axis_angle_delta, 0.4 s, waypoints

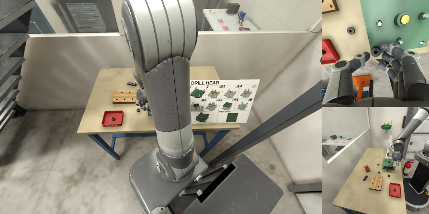R 413 -92 122, -3 1 -100, -72 -70 1, 32, tips 0 -27 175, 30 20 176, 0 29 179, -30 21 176. Base. Head -36 55. Camera -5 118 795, 47 -34 -82, -59 -81 0

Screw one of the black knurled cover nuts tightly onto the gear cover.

position: 1.0 -1.0 0.1; rotation: 0.01 -0.03 1.00 47.6; gripper: 2.7; thumb: 0.0 0.0 0.0; index: 0.0 0.0 0.0; middle: 0.0 -0.4 -0.1; ring: 0.0 0.0 0.0
base: -0.1 0.0 -0.1
